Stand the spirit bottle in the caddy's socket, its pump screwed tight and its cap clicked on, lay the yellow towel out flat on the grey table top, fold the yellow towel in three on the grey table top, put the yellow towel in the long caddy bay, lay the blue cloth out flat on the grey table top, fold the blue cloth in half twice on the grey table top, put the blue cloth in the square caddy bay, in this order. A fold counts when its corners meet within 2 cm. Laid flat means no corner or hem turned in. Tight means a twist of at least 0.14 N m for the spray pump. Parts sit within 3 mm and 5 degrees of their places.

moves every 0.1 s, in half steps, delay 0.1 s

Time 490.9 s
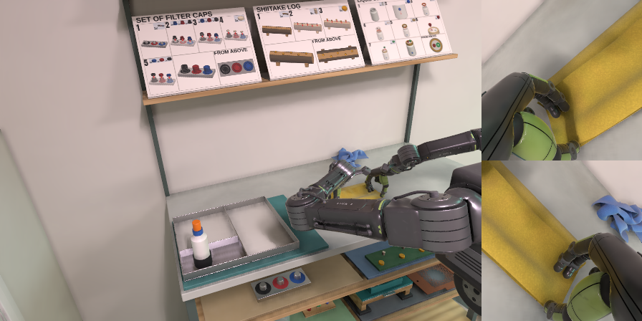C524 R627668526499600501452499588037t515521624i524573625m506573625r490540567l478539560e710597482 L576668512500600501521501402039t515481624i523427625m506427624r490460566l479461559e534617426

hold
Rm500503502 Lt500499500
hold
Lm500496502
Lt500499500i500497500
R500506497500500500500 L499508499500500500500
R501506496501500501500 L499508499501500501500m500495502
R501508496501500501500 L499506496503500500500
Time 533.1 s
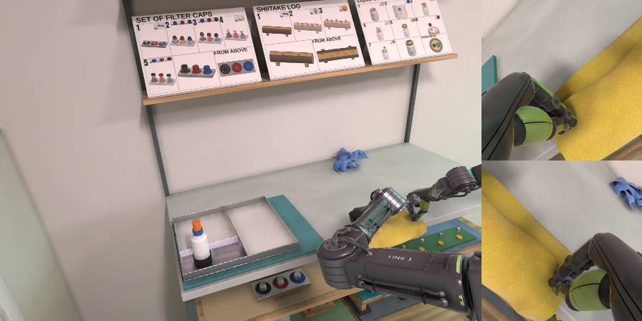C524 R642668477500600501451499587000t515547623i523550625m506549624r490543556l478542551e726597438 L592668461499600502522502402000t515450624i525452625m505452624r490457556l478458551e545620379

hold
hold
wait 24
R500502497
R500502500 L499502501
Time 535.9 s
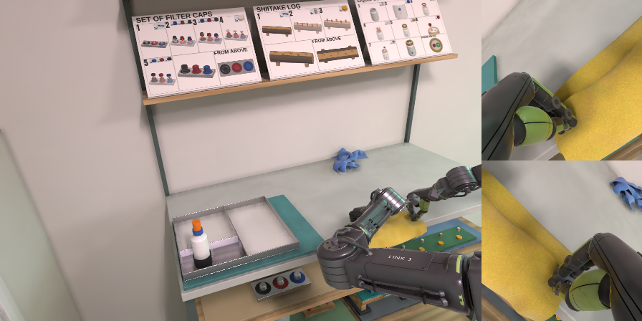C524 R642668477500600501451499587000t515547623i523550625m506549624r490543556l478542551e726597438 L592668461499600502522502402000t515450624i525452625m505452624r490457556l478458551e545620379

R499502504 L497502506
R497502508 L496502513
R497502511 L496502515
R496502513 L494502517
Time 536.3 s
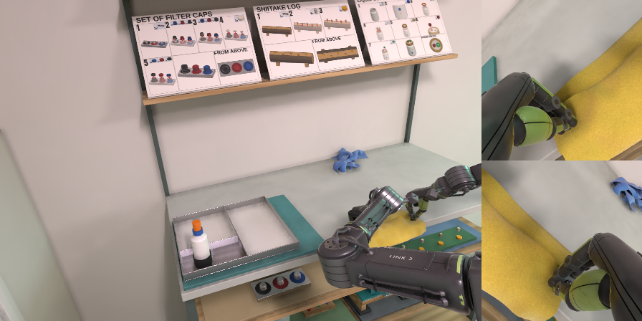C524 R641668479500600501451499587000t515547623i523549625m506549624r490543556l478542551e725597438 L591668463499600501522501402000t515450624i525452625m505452624r490457556l478458551e546620380

R496502513 L494502517
R496502513 L494502517
R497502511 L494502517
R497502511 L494502517
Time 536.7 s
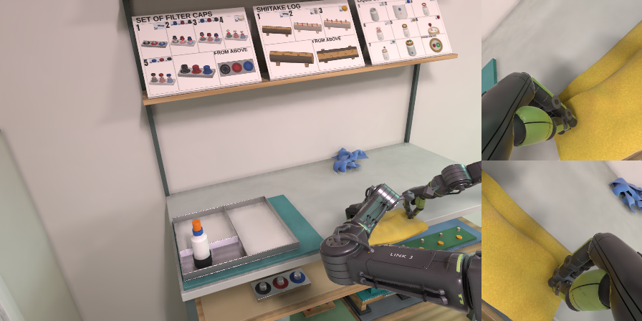C524 R640668482500600501451499587000t515547623i523549625m506549624r490543556l478542551e724597438 L590668467500600501522501402000t515450624i525452625m505452624r490457556l478458551e547619381

R497502511 L496502515
R497502508 L496502513
R497502506
L499502501
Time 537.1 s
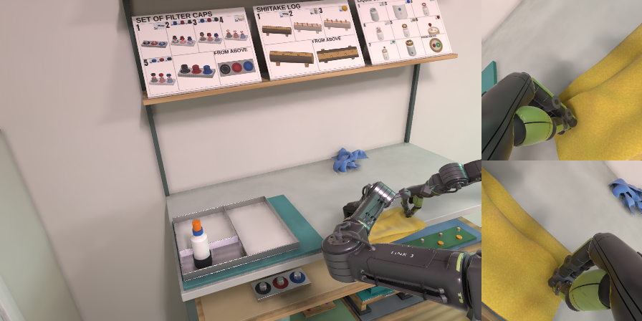C524 R640668484500600501451499587000t515547623i523549625m506549624r490543556l478542551e722598439 L589668470499600501522501402000t515450624i525452625m505452624r490457556l478458551e548619383

hold
R501502499
hold
R500502500 L499502501
R500502503 L499502504
R499502504 L497502506
R497500506 L497502506
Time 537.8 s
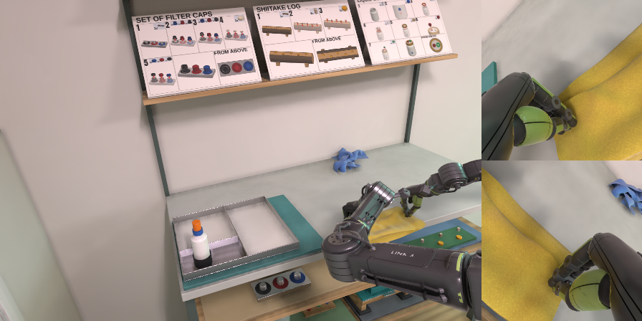C524 R640668484500600501451499587000t515547623i523549625m506549624r490543556l478542551e722598439 L589668470499600501522501402000t515450624i525452625m505452624r490457556l478458551e549619383

R499500504 L497502506
hold
R500502500
hold
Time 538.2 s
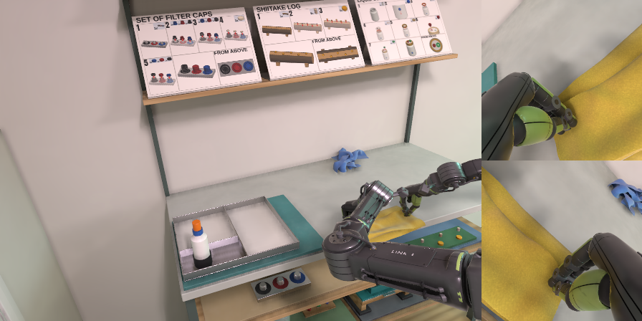C524 R639668485500600501451499587000t515547623i523549625m506549624r490543556l478542551e721598439 L589668471499600501522501402000t515450624i525452625m505452624r490457556l478458551e549619384

hold
R503478500t504525486i496485493m499488493
R506456500501500501500t503513494i498494497m500495497r500500503l500500502
R514438500506498503500t501493500i500507499m500508500r500499504l501497505
R530434496508494506500t500490502i500506500m500507501r500498508l501498507
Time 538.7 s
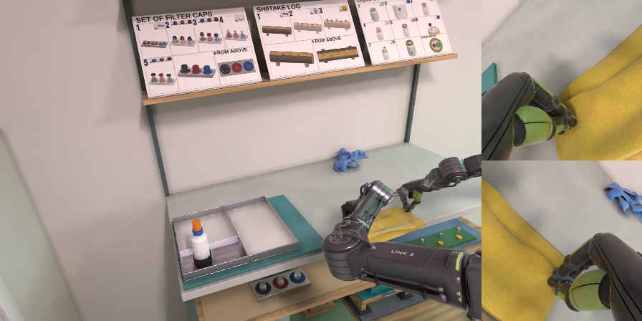C524 R640662486499600501451498587000t515546623i524551626m506550625r490542558l478541552e723595439 L589668472499600501522501402000t515450624i525452625m505452624r490457556l478458551e549619384

R559434498514492509500t500482502i501512501m500513501
R585440501515492510500t500489502i500507501m500507501r500499504l500500503
R596448502515492510500t500489500i500511500m500510500r500500502l500500502
R593456499514490509500t500496500i500504499m500504500
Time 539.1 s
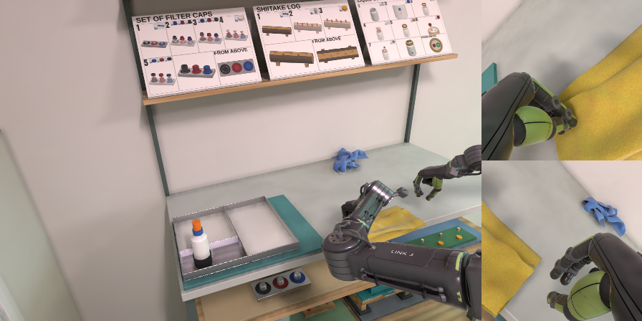C524 R654649486493599512447486584016t515531625i524562626m506562625r490540565l479539559e738591434 L589668472499600501522501402000t515450624i525452625m505452624r490457556l478458551e549619384

R588462496511490509500t500494500i500506500m500506500
R582468493510492507500t500496500i500504500m500504500
R569476494507494504500t500496500
R551484495504494504500t500498500
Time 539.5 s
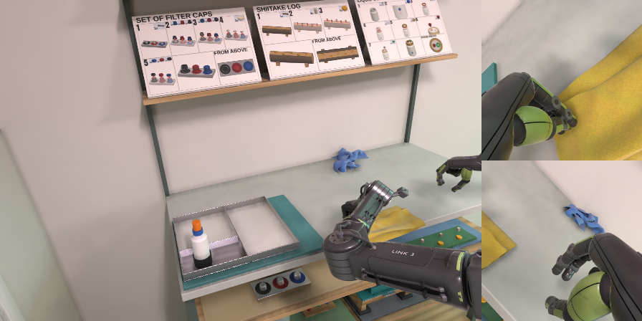C524 R673641486486597520443476578029t515525624i524569625m506569625r490541566l479539560e758590421 L589668472499600501522501402000t515450624i525452625m505452624r490457556l478458551e549619384

R524492496503496503500
hold
hold
R499498499
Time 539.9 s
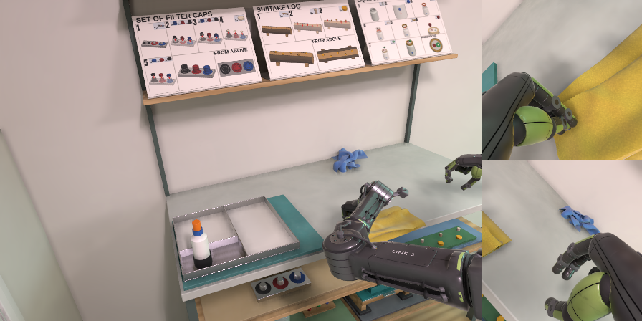C524 R677640486484596521441473576031t515524624i524570625m506570625r490541566l479539560e764590416 L589668472499600501522501402000t515450624i525452625m505452624r490457556l478458551e549619384

hold
R499498499
R493498496496502504500
R486498491493504510500
R480500488491504514500e497496503
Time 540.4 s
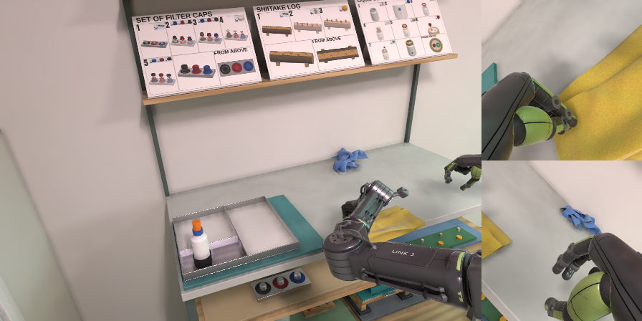C524 R677640485482596519443474578031t515524624i524570625m506570625r490541566l479539560e763590416 L589668472499600501522501402000t515450624i525452625m505452624r490457556l478458551e549619384

R475500483487506521500
R469498480483508525500
R464498477478508529500
R459496472474510534500
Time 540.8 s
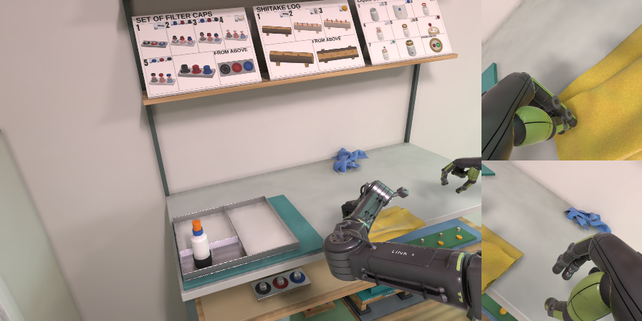C524 R670641482467594510451474583031t515524624i524570625m506570625r490541566l479539560e763591417 L589668472499600501522501402000t515450624i525452625m505452624r490457556l478458551e549619384

R455492471470512538500e494506506
R452490468465514542500
R451488467460516545500
R451484464454516550500e494512506
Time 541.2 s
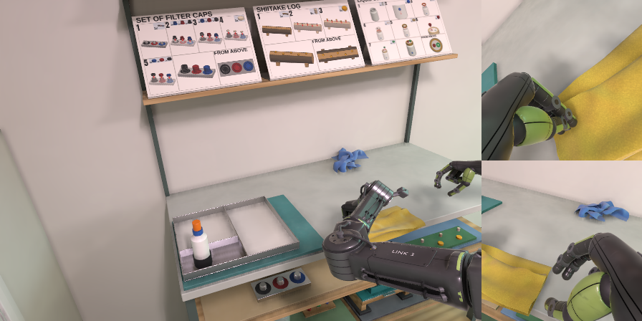C524 R660639475441581493466483593031t515524624i524570625m506570625r490541566l479539560e762593418 L589668472499600501522501402000t515450624i525452625m505452624r490457556l478458551e549619384

R451478467450516552500
R454474470445518553500
R457472470438520554500e494518506
R461468471433520557500
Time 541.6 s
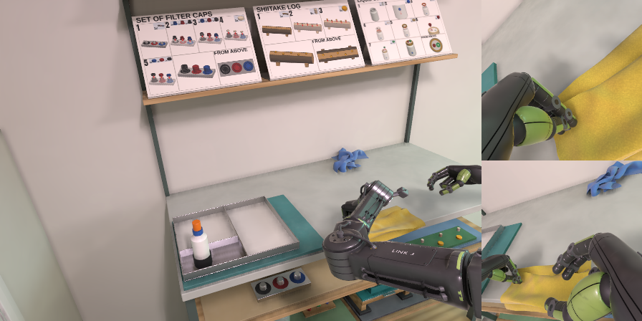C524 R649633468414545478480511597031t515524624i524570625m506570625r490541566l479539560e761596419 L589668472499600501522501402000t515450624i525452625m505452624r490457556l478458551e549619384

R464464477428518558500e491518506
R469464483424518560500
R478466488421518560500
R483470491418516559500e491522503 Lt504468482
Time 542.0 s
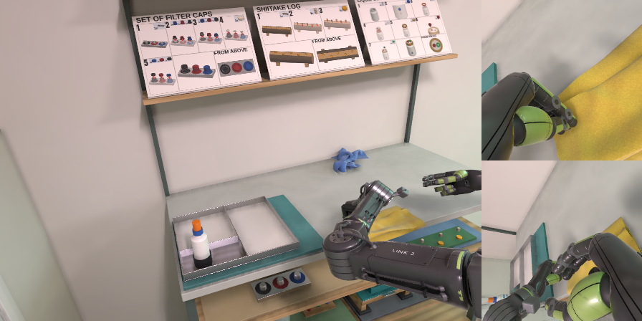C524 R641624464402491480479554582031t515524624i524570625m506570625r490541566l479539560e760600419 L589668472499600501522501402000t515450624i525452625m505452624r490457556l478458551e549619384

R490470496414516561500
R496474501413514562500e493524501
R501482507410512562500
R505490511408510564500e493526501
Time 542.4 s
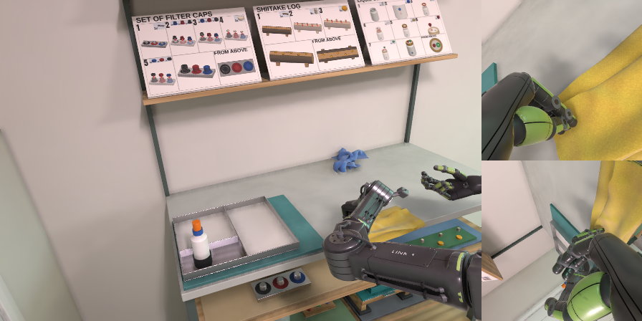C524 R641616466417445513454579541031t515524624i524570625m506570625r490541566l479539560e759605420 L589668472499600501522501402000t515450624i525452625m505452624r490457556l478458551e549619384

R511498514410508565500
R514504514411508564500e493526498
R517512514413506565500
R518518513414506566500e494524497
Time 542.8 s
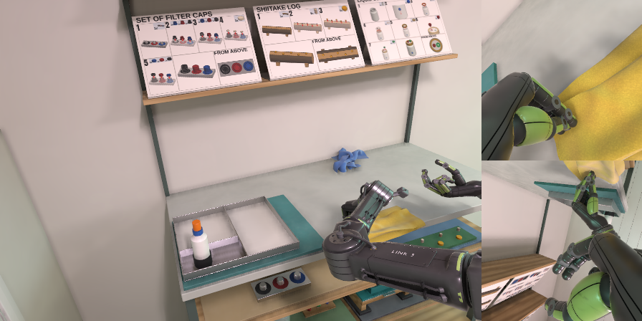C524 R645616471449438560420560495031t515524624i524570625m506570625r490541566l479539560e757611419 L589668472499600501522501402000t515450624i525452625m505452624r490457556l478458551e549619384

R521526510417506567500
R521528510420506567500e496522496
R520532509423506567500
R518534505428506567500e494522494
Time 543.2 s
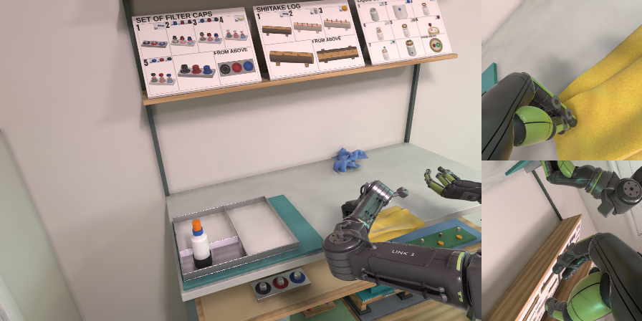C524 R650623475478468592403504478031t515524624i524570625m506570625r490541566l479539560e756616418 L589668472499600501522501402000t515450624i525452625m505452624r490457556l478458551e549619384

R520536500434506564500
R520534500438508563500e497520494
R520536497441510560500
R517534495447510557500e497520494
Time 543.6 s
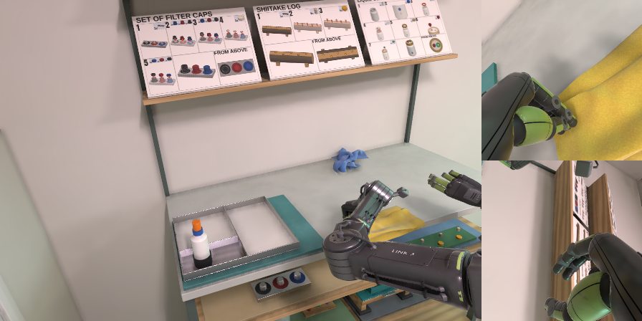C524 R655633476488509599413450494031t515524624i524570625m506570625r490541566l479539560e756621416 L589668472499600501522502402000t515450624i525452625m505452624r490457556l478458551e549619384

R517532495451510556500
R514532495457512553500e494518494
R516528493462512547500
R514526492467512543500e497514494
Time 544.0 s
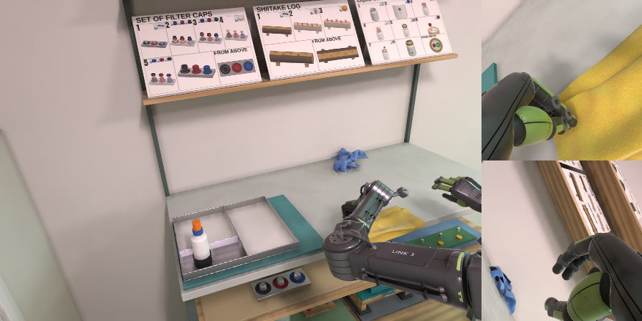C524 R659642475486539591441423523031t515524624i524570625m506570625r490541566l479539560e755625415 L589668472499600501522501402000t515450624i525452625m505452624r490457556l478458551e549619384

R514524492471512539500
R511520492475510535500e497512497
R510516493480510531500
R509514494483510525500
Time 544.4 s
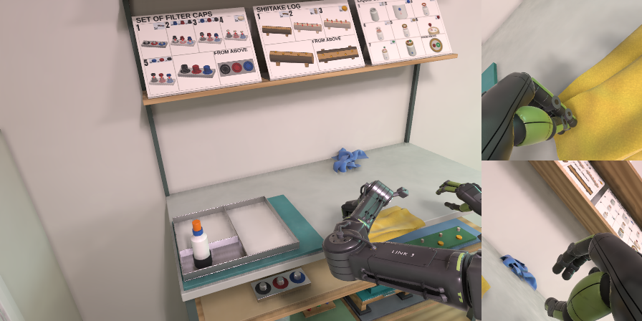C524 R662647473480552583467417544031t515524624i524570625m506570625r490541566l479539560e755628413 L589668472499600501522501402000t515450624i525452625m505452624r490457556l478458551e549619384

R507510496486508520500
R506508494490506515500e499500499
R504506496493504510500
R501500499497502506500
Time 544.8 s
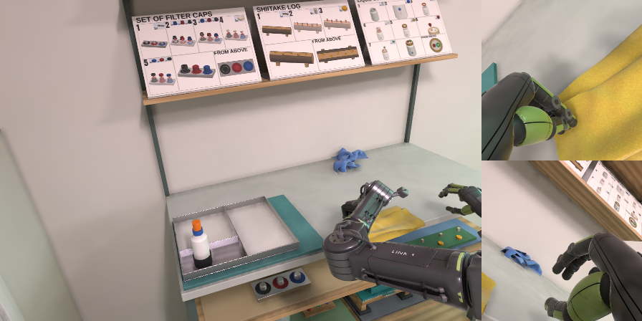C524 R663650472476557579482418554031t515524624i524570625m506570625r490541566l479539560e755630412 L589668472499600501522501402000t515450624i525452625m505452624r490457556l478458551e549619384

R500500497499500501500
hold
hold
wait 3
R499498501
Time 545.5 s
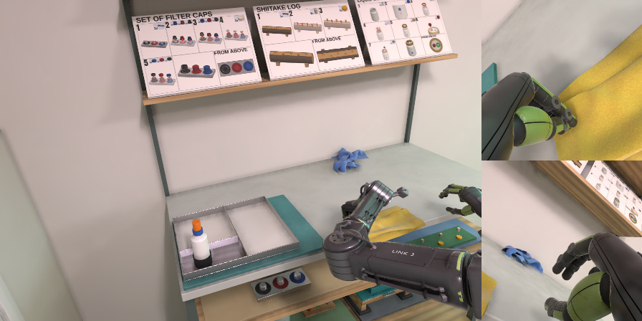C524 R663651472475558578483418555031t515524624i524570625m506570625r490541566l479539560e755630412 L589668472499600501522501402000t515450624i525452625m505452624r490457556l478458551e549619384

hold
hold
hold
R489506489503500500500
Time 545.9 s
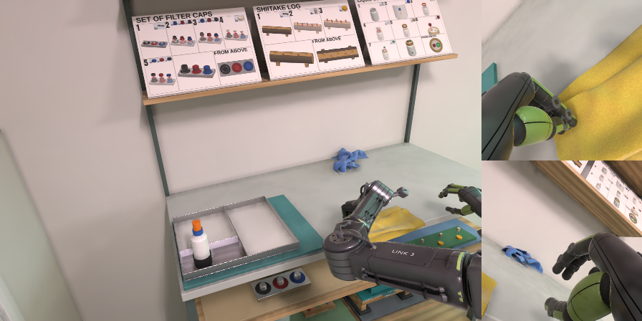C524 R663651473476557578483418555031t515524624i524570625m506570625r490541566l479539560e755630412 L589668472499600501522501402000t515450624i525452625m505452624r490457556l478458551e549619384

R479518478504500501500
R469530474506500503500
R459536475508500503500
R456538481508500503500
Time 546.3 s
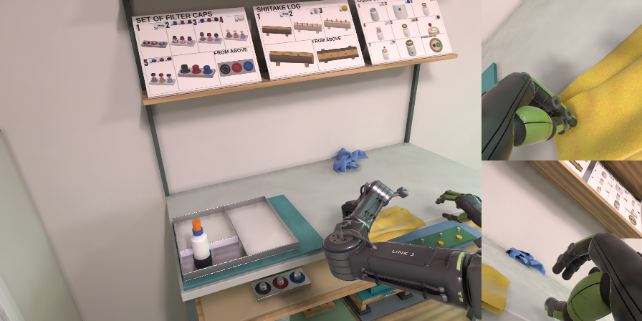C524 R658655469475554580484416552031t515524624i524570625m506570625r490541566l479539560e751635412 L589668472499600501522501402000t515450624i525452625m505452624r490457556l478458551e549619384

R458542485507500502500e453538503
R459542492507500502500
R460540502507500502500
R467534509506500503500
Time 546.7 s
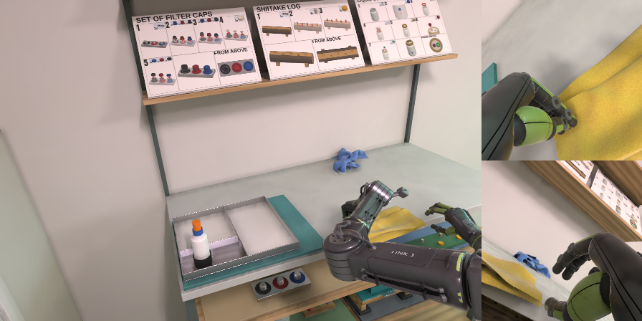C524 R649664467474549583485413547031t515524624i524570625m506570625r490541566l479539560e741643412 L589668472499600501522501402000t515450624i525452625m505452624r490457556l478458551e549619384

R474526511504500501500
R487514507
R496502501
hold
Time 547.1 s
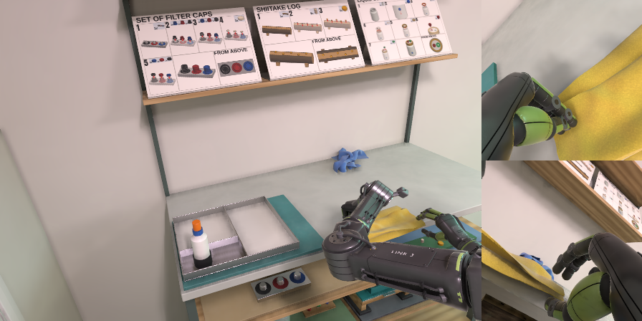C524 R644669469474547584486412545031t515524624i524570625m506570625r490541566l479539560e734648412 L589668472499600501522501402000t515450624i525452625m505452624r490457556l478458551e549619384

hold
R500498500
R499500501
R497502503
R499502504
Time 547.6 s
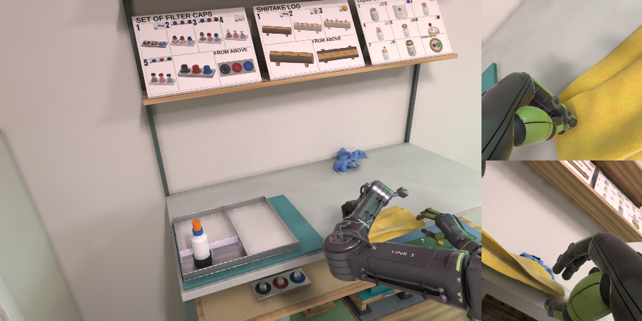C524 R644669469474547584486412545031t515524624i524570625m506570625r490541566l479539560e734648412 L589668472499600501522501402000t515450624i525452625m505452624r490457556l478458551e549619384

R497500506
R497498508
R497498508
R497496508
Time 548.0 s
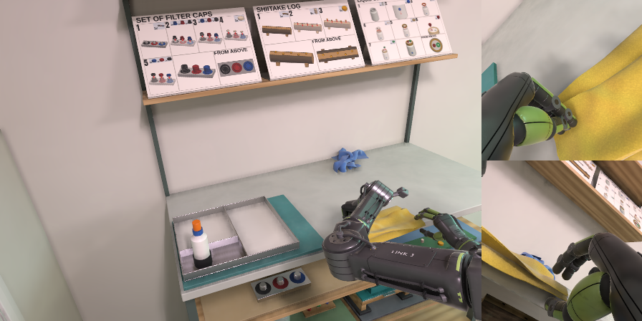C524 R644670471474547584486412545031t515524624i524570625m506570625r490541566l479539560e733648412 L589668472499600501522501402000t515450624i525452625m505452624r490457556l478458551e549619384

R497496508
R498494507
R500492503
R500490500
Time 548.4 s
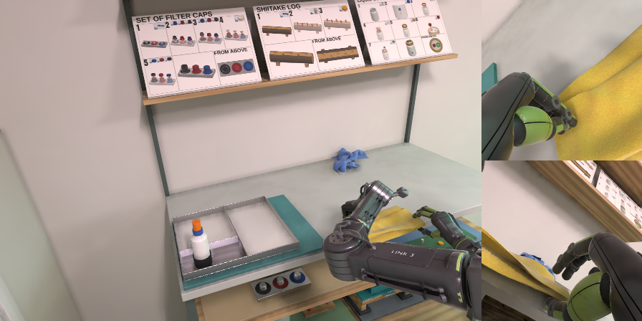C524 R643669473474547584486412545031t515524624i524570625m506570625r490541566l479539560e733647413 L589668472499600501522501402000t515450624i525452625m505452624r490457556l478458551e549619384

R500488497
R500488497e501492507
R500486500
R499486501
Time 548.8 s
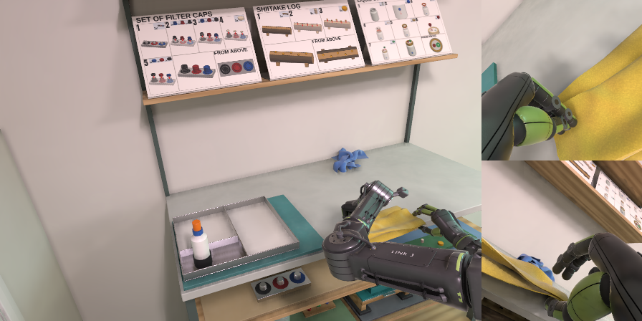C524 R643667473474547584486412545031t515524624i524570625m506570625r490541566l479539560e733646414 L589668472499600501522501402000t515450624i525452625m505452624r490457556l478458551e549619384

R500486500
R500488500
R500488503
R499488504
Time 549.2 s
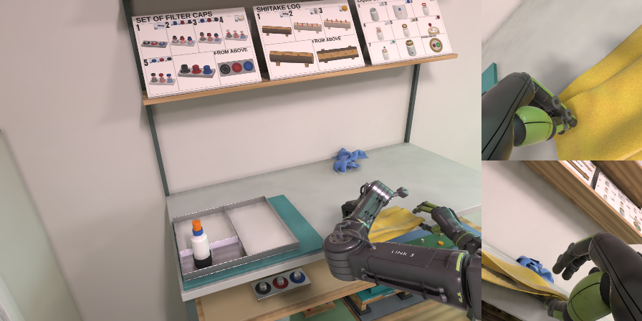C524 R643665473474547584486412545031t515524624i524570625m506570625r490541566l479539560e734646415 L589668472499600501522501402000t515450624i525452625m505452624r490457556l478458551e549619384

R498492507
R497494508
R496496510
R497498508
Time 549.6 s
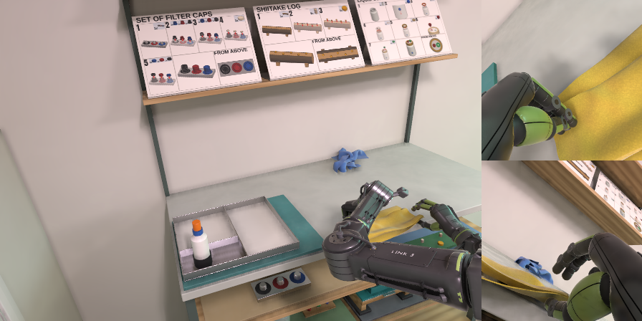C524 R643664475474547584486412545031t515524624i524570625m506570625r490541566l479539560e733645415 L589668472499600501522501402000t515450624i525452625m505452624r490457556l478458551e549619384

R497498506
R497498506
hold
hold
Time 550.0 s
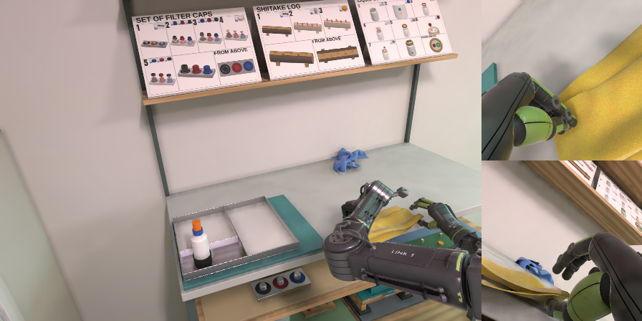C524 R642664477474547584486412545031t515524624i524570625m506570625r490541566l479539560e732645416 L589668472499600501522501402000t515450624i525452625m505452624r490457556l478458551e549619384

hold
hold
R499500501t500503500i500499500m500499500
R499504504t501511498i499495499m500495499r500500499l500500498
R499506504t500511500i500489500m500490500r500500501l500499500
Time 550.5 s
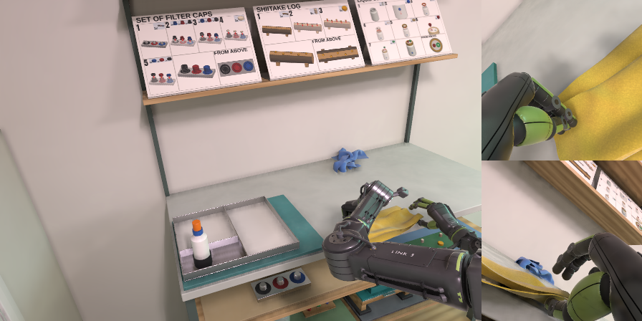C524 R642664478474547584486412545029t515525624i524569625m506569625r490541566l479539560e732645416 L589668472499600501522501402000t515450624i525452625m505452624r490457556l478458551e549619384

R501508501t500507498i499496499m500497499r501500500l500500499
Rt501517495i499491498m500492497r500500498l500500498
R501500499t500499500i500499500m500499500r500499500l500500501
Rt501508498i500494499m500494499r500500499l501500500
